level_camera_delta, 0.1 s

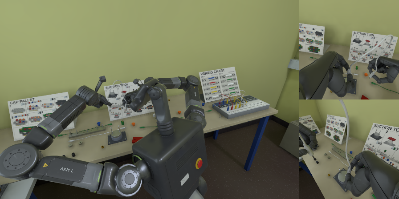R -185 467 810, -47 77 -44, -68 0 73, 2, tips 18 34 106, 18 56 108, 6 45 63, -10 43 56, -22 42 50. L -259 397 741, 47 76 44, 68 0 -73, 2, tips 18 -34 107, 18 -56 109, 7 -45 63, -10 -43 56, -22 -42 51. Base. Camera 1496, -3 46 89, 100 6 0

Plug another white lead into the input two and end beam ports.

R499500500500500500498t500504498i501494496m500500500r500500500l501499501 L499501500500500500498t500496498i501507497m500500500r500500500l500500500 B479455474
